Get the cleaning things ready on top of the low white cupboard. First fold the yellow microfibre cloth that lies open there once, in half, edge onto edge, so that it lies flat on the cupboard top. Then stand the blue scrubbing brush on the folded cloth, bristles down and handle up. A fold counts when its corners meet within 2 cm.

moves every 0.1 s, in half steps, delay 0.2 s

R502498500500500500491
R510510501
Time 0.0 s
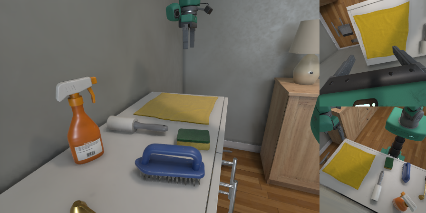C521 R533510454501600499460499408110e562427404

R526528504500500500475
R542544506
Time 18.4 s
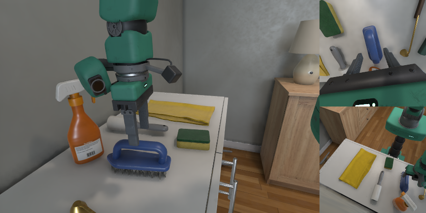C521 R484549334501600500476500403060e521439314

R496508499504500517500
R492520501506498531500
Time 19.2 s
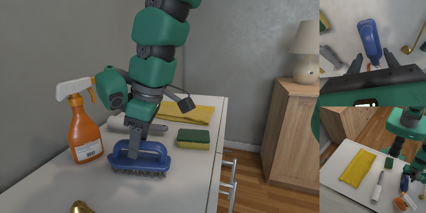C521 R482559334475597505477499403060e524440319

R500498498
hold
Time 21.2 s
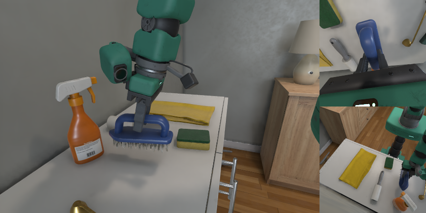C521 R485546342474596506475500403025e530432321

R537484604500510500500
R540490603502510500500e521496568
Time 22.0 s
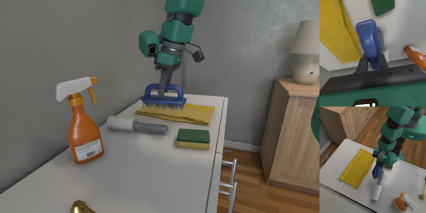C521 R500541386476597510462500408025e541428353

R536520598502508500500
R535528596502508500500
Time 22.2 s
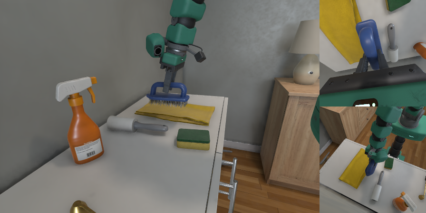C521 R505543398476597510459499409025e544429362

R531540579
R524550558502502500500
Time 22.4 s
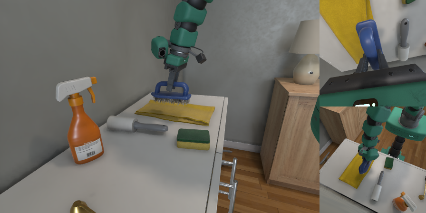C521 R508545409477597510456499410025e546431372

R515550535
R506542515
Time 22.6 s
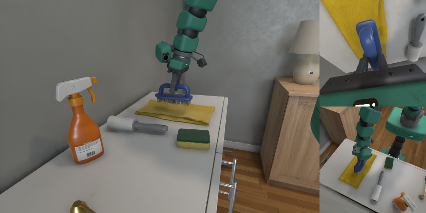C521 R511551417477597511455499411025e548436380

R501524504
R500508500
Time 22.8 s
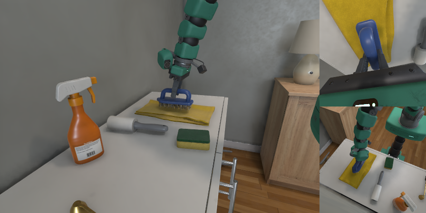C521 R513557420477597511455499411025e549441386

hold
hold
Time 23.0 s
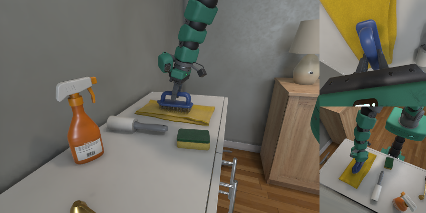C521 R512559420477597512455500411025e548443387

R502498498500500500534
hold
hold
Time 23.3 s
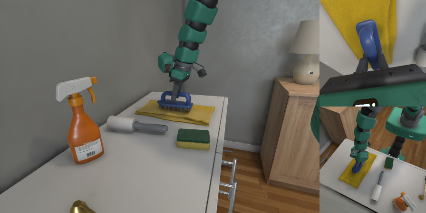C521 R512559420477597512455500411025e548443387

R500498500
hold
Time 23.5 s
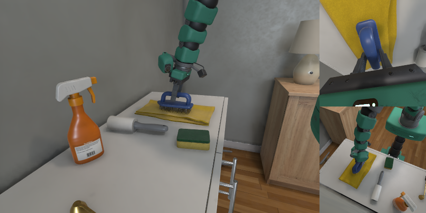C521 R513559420477597512455500411052e548443387

hold
R502486498
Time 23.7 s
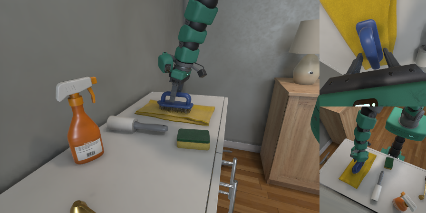C521 R513559420477597512455500411059e548443387

R502466498
R503444496
R505426497
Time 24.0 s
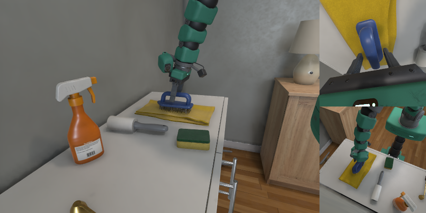C521 R513558420477597512455500411059e548443387

R509416491
R516414486
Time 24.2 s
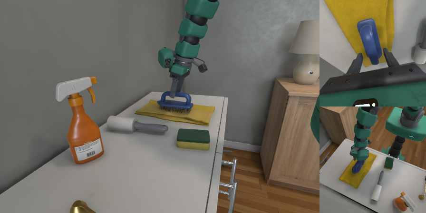C521 R513553420477597512455500411059e550438385

R519414481e526442449
R526418473
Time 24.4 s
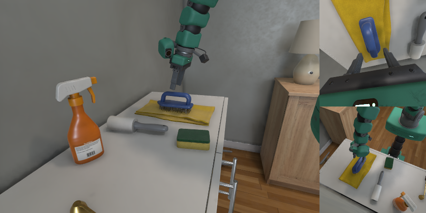C521 R514544419477596512455500411059e552432380

R528428474
R528444474
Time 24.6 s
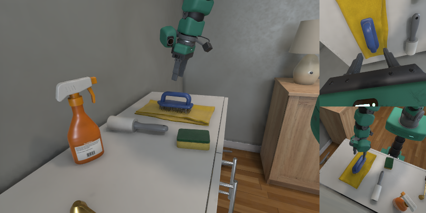C521 R516534417476596512455500411059e555425375

R521464479
hold
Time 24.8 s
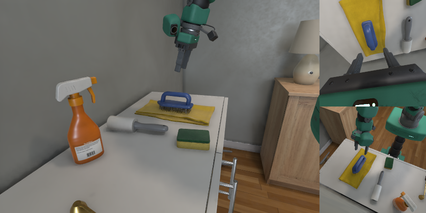C521 R519526414476596513455500411059e559420370

R504498499
hold
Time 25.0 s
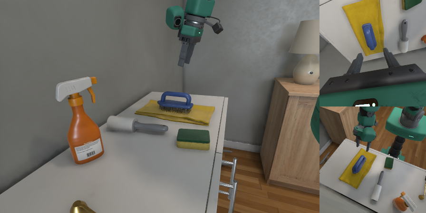C521 R521522411476596512455500411059e562416366

hold
hold
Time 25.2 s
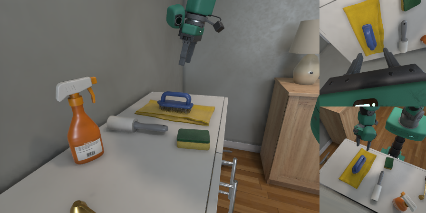C521 R521522411477596512455500411059e562416366

R500498498
hold
hold
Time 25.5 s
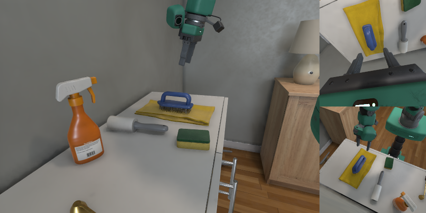C521 R521522411477597512455500411059e562416366

hold
hold
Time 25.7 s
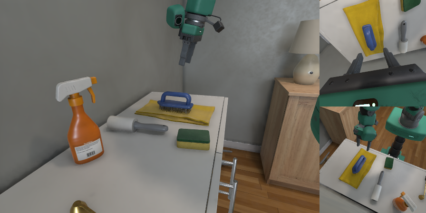C521 R521522411477597512455500411059e562416366

hold
hold
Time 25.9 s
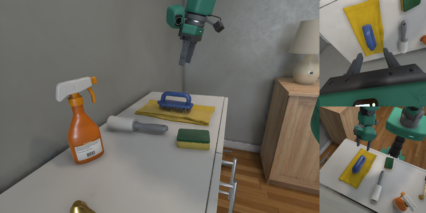C521 R521522411477597512455500411059e562416366

hold
hold
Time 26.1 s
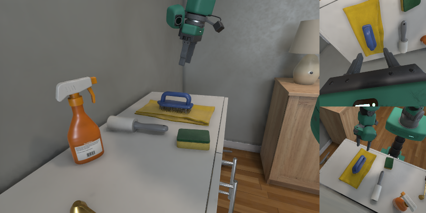C521 R521522411477597512455500411059e562416366

hold
hold
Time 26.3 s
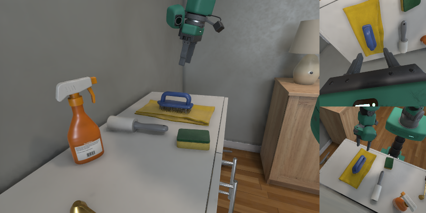C521 R521522411477597512455500411059e562416366

done
